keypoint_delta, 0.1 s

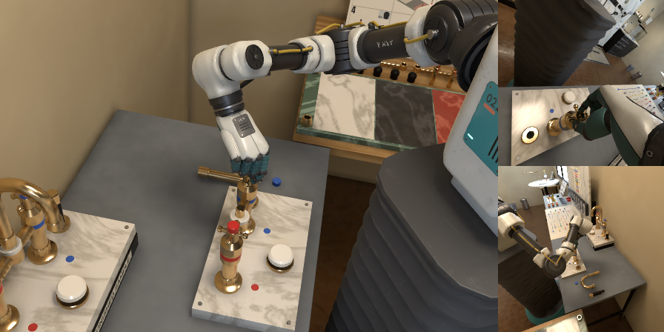R 62 745 768, 1 100 0, 60 0 -80, 7, tips 15 33 124, 15 64 124, 7 45 63, -10 43 56, -22 42 51. Base. Camera 938, 6 69 73, 100 -8 0

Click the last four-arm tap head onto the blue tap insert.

R500496500503501495495501506t503529488i505472487m500500501r500500500l501500501 B500500500
